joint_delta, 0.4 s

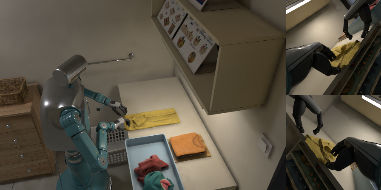R joints 35 35 -77 131 -26 -65 66, 405 -18 43, 46 23 -86, 76 39 52, 33, tips 15 23 124, 21 71 125, 4 71 125. L joints -2 45 -33 138 -10 -39 41, 402 130 43, 46 -23 -86, -76 39 -52, 33, tips 15 -23 124, 21 -71 125, 4 -71 125. Torso joints 265. Base. Camera 317 -1426 1378, 13 79 -60, 98 -18 -3

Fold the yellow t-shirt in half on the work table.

R458495494446395546566499t500500500m500499500 L440444529443412591521500t500500500i500500500m500501500
